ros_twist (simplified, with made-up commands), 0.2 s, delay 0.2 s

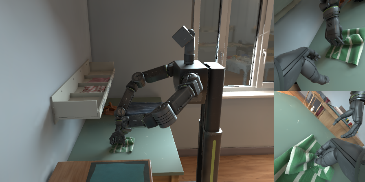R 492 48 32, 0 0 -100, -4 100 0, 1, tips 11 30 105, 19 43 106, 4 44 106, -11 44 103, -24 45 93. L 501 183 100, 0 0 -100, -82 57 0, 60, tips 12 -3 104, 18 -75 105, 3 -75 105, -11 -75 102, -23 -77 91. Base. Camera 372 1499 867, 1 -95 -31, -100 0 -2

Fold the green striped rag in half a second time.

right_twist: {linear: {x: 0.000, y: 0.000, z: 0.000}, angular: {x: 0.00, y: 0.00, z: 0.00}}
right_gripper: {position: 0.028}
right_thumb: {thumb_x: 0.000, thumb_y: 0.000, thumb_z: 0.000}
right_index: {index_x: -0.003, index_y: 0.011, index_z: -0.002}
right_middle: {middle_x: 0.000, middle_y: 0.006, middle_z: -0.003}
right_ring: {ring_x: 0.000, ring_y: 0.000, ring_z: 0.000}
right_little: {little_x: 0.004, little_y: 0.007, little_z: -0.004}
left_twist: {linear: {x: 0.000, y: 0.000, z: 0.000}, angular: {x: 0.00, y: 0.00, z: 0.00}}
left_gripper: {position: 0.060}
left_thumb: {thumb_x: 0.000, thumb_y: 0.000, thumb_z: 0.000}
left_index: {index_x: 0.000, index_y: 0.000, index_z: 0.000}
left_middle: {middle_x: 0.000, middle_y: 0.000, middle_z: 0.000}
left_ring: {ring_x: 0.000, ring_y: 0.000, ring_z: 0.000}
left_little: {little_x: 0.000, little_y: 0.000, little_z: 0.000}
cmd_vel: {linear: {x: 0.000, y: 0.000}, angular: {z: 0.00}}
